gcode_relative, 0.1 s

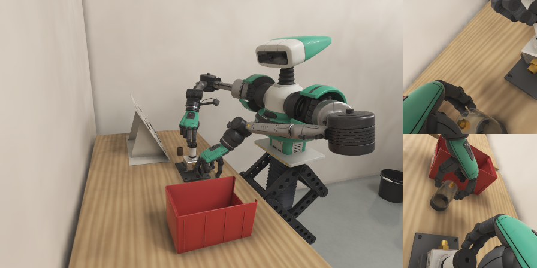R 428 -66 139, -1 -1 -100, 46 89 -1, 29, tips 14 23 124, 24 67 125, 6 67 125, -10 43 56, -22 42 51. L 422 121 81, 0 0 -100, -97 26 1, 47, tips 15 -13 124, 24 -75 126, 6 -76 126, -10 -43 56, -22 -42 51. Base. Camera 719 833 511, -32 -89 -33, -94 33 4

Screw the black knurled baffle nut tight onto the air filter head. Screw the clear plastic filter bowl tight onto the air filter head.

T1 G91 G1 X0.4 Y0.2 Z0.0 A0.0 B0.0 C-9.7 S14.2
T2 G91 G1 X0.0 Y0.0 Z0.0 A0.0 B0.0 C0.0 S31.8
